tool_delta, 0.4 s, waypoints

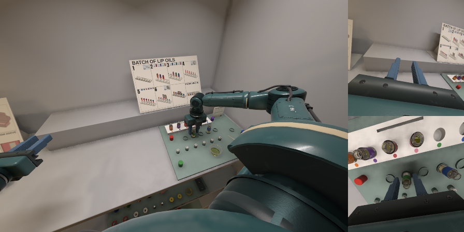R 115 488 481, 0 100 0, 94 0 34, 36. L -435 291 251, -12 14 98, 99 0 13, 32. Base. Head -37 38. Camera 536, 0 61 79, 100 0 0

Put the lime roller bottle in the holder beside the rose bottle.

R500500500500500500477 L500500500 B500500500 E501500
